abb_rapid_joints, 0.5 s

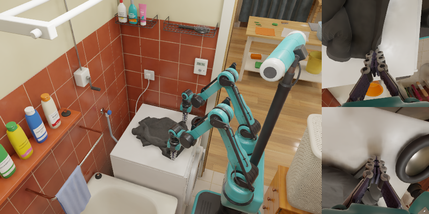R joints 23 37 146 0 90 67, 483 -375 20, 0 0 -100, -100 1 0, 0. L joints -21 34 150 0 89 -69, 461 8 20, 1 0 -100, -100 0 -1, 0. Torso joints 166. Camera 204 1028 1350, 25 -72 -64, -94 -33 1
T_ROB_R: MoveAbsJ [23.5,36.7,146.4,0.0,89.7,66.9], vmax, fine, tool0;
T_ROB_R: g_MoveTo 0.0;
T_ROB_L: MoveAbsJ [-21.5,33.7,149.8,0.0,89.5,-68.7], vmax, fine, tool0;
T_ROB_L: g_MoveTo 0.0;
Set_torso [166.1];

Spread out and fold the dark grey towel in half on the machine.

T_ROB_R: MoveAbsJ [24.3,37.2,146.1,-0.2,89.7,66.1], vmax, fine, tool0;
T_ROB_L: MoveAbsJ [-20.1,33.4,150.8,-0.2,89.7,-70.0], vmax, fine, tool0;
